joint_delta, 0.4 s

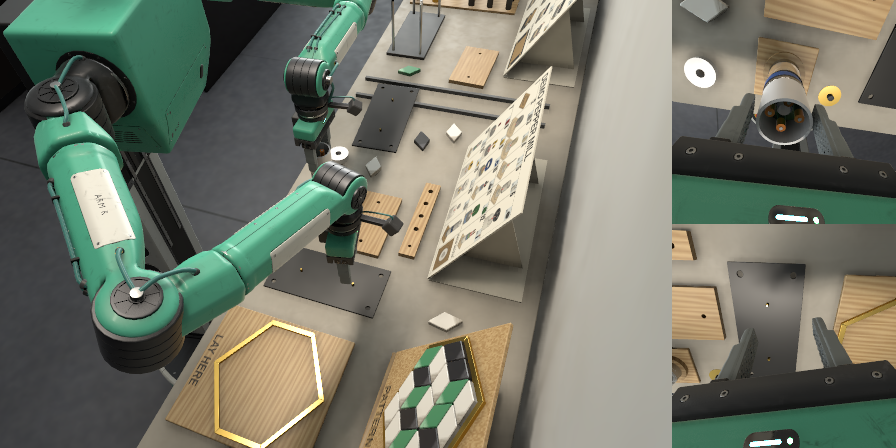R joints 83 55 -100 117 -101 78 -117, 499 -255 130, 0 0 -100, 0 -100 0, 60. L joints 71 23 -89 123 72 -94 87, 390 18 142, 0 0 -100, -21 -98 0, 61. Torso joints 773. Base. Camera 661 -842 975, -18 62 -77, 98 17 -10

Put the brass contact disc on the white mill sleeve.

L517499521511529483507500 B500500500
